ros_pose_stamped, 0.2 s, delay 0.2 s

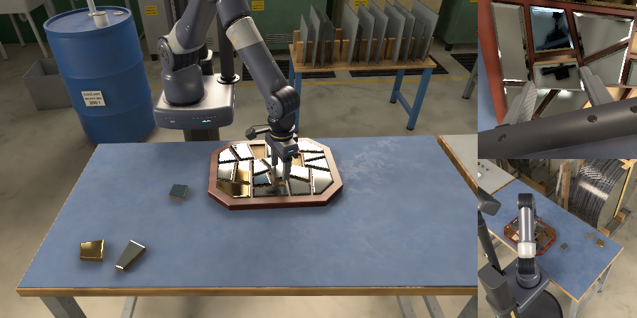R 416 329 54, 0 0 -100, -91 -41 0, 61. Base. Camera 1194 263 722, -78 -5 -63, -3 100 -5
pose: {position: {x: 0.4161, y: 0.3286, z: 0.0541}, orientation: {x: 0.839, y: -0.545, z: -0.002, w: 0.001}}
gripper: {position: 0.0609}
base: {forward: 0.0000, left: 0.0000, turn_left: 0.000}

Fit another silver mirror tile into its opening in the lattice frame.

pose: {position: {x: 0.4168, y: 0.3275, z: 0.0420}, orientation: {x: 0.838, y: -0.545, z: -0.002, w: 0.001}}
gripper: {position: 0.0521}
base: {forward: 0.0000, left: -0.0001, turn_left: 0.000}
